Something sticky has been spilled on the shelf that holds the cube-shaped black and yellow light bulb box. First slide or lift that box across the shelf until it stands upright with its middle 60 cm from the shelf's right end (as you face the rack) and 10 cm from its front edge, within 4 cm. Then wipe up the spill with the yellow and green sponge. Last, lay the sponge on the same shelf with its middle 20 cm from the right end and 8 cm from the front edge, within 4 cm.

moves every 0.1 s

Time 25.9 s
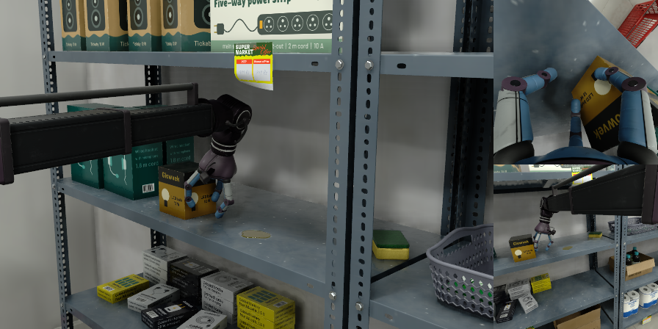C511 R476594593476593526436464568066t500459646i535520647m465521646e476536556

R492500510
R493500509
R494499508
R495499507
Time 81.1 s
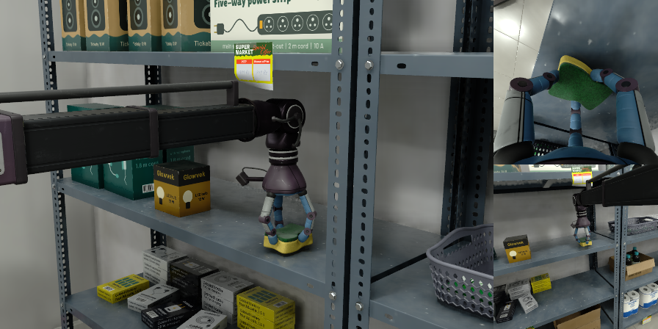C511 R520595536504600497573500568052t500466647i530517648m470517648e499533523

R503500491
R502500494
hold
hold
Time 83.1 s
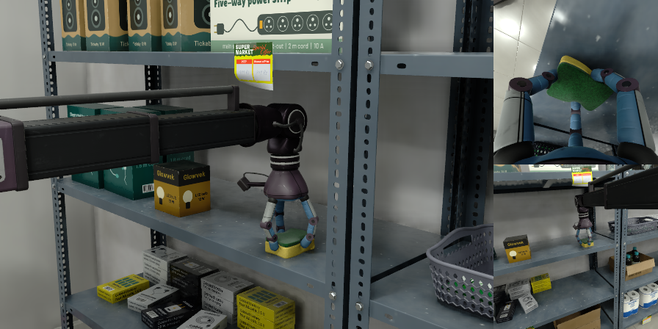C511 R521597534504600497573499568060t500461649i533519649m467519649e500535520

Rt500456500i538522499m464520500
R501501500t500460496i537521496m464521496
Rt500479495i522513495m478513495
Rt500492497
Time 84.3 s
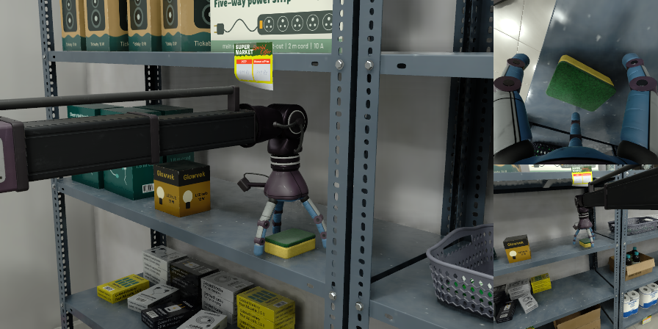C511 R521597534504600497573500568142t500418646i571541647m429541647e500536520

R492500493
R490499491
R488500488
R486500486
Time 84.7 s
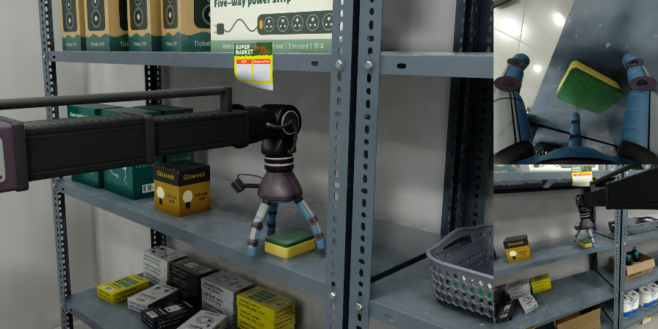C511 R517597531504600497573499568142t500418646i571541647m429541647e496535517

R482500483
R479500481
R475499478
R473499476
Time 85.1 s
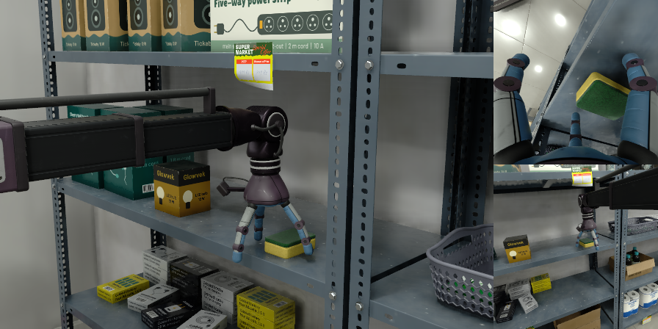C511 R509597524504600497573499568142t500418646i571541647m429541647e489536511

R472500475
R472500475
R473500474
R472500473
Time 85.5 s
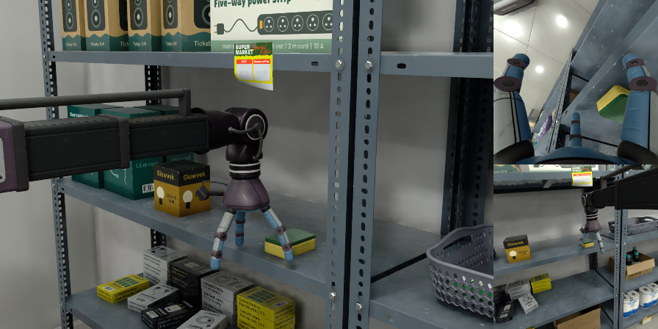C511 R499597515504600497573499568142t500418646i571541647m429541647e479536502

R472500473
R472500474
R472500475
R473500475
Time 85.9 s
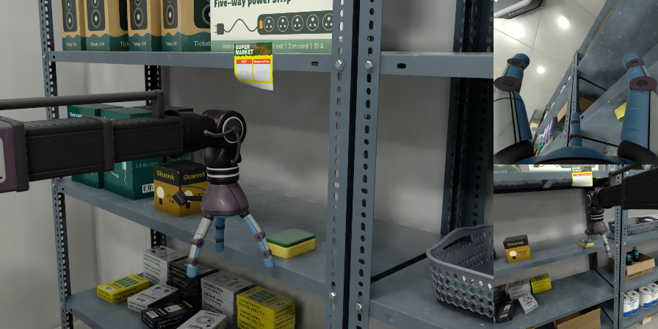C511 R489597506504600497573499568142t500418646i571541647m429541647e469536493

R475500476
R478500478
R480500481
R482500483
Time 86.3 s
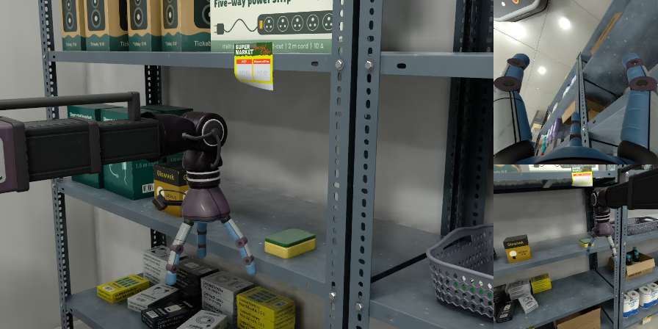C511 R481597498504600497573499568142t500418646i571541647m429541647e461536485

R485500486
R487500488
R491500491
R493500493
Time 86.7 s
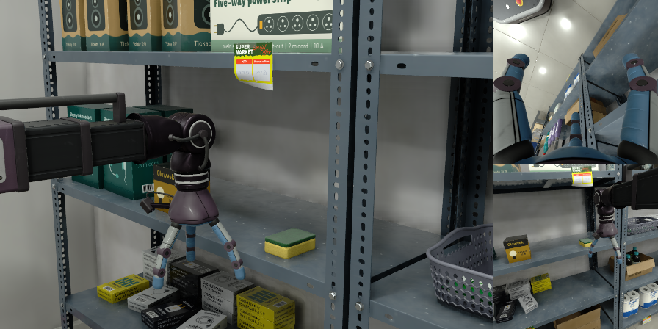C511 R477597494504600497573499568142t500418646i571541647m429541647e456536480

hold
hold
hold
hold
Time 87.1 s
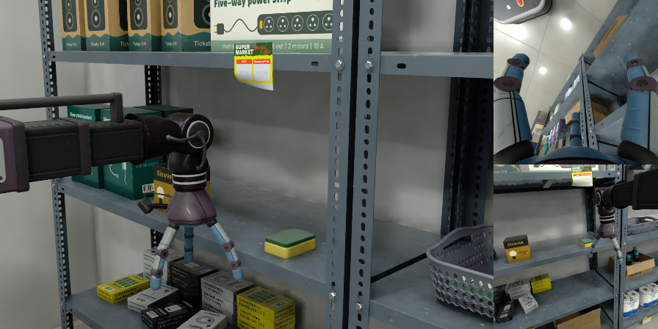C511 R477597493504600497573500568142t500418646i571541647m429541647e455536479

hold
hold
hold
hold
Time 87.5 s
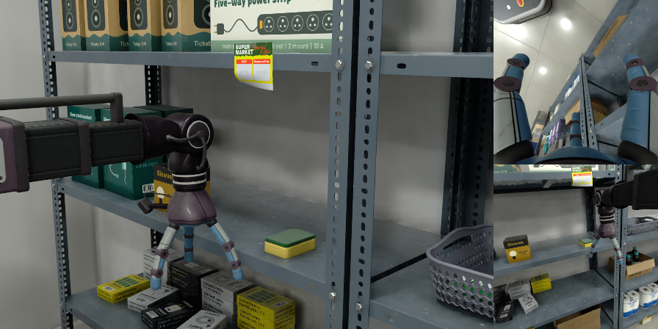C511 R477597493504600497573500568142t500418646i571541647m429541647e455536479

hold
hold
hold
hold
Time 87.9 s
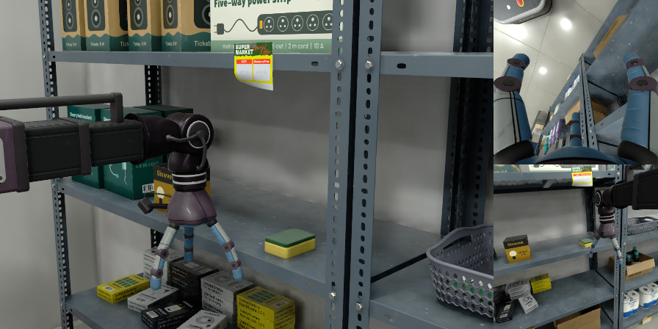C511 R477597493504600497573500568142t500418646i571541647m429541647e455536479

hold
hold
hold
hold
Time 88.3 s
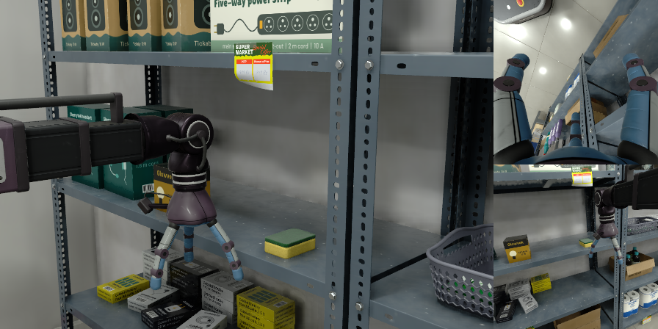C511 R477597493504600497573500568142t500418646i571541647m429541647e455536479

done
